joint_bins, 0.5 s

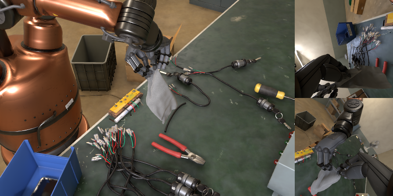R joints -32 62 -19 47 37 74 -86, 539 139 267, -1 1 -100, -16 99 1, 0, tips 12 34 105, 19 43 106, 3 41 106, -11 40 103. L joints 62 43 69 118 -26 17 -108, 505 138 220, 71 -11 -69, 16 99 0, 0, tips 12 -32 105, 15 -44 106, 4 -42 106, -10 -39 102. Torso joints 78. Camera 933 -371 755, -47 55 -69, 79 61 -5

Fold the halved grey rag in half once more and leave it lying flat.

128 128 128 128 128 128 128 81 128 109 130 129 142 129 127 141 129 128 138 127 128 128 128 128 128 128 128 0 128 128 128 128 128 128 128 128 128 128 128 128 128
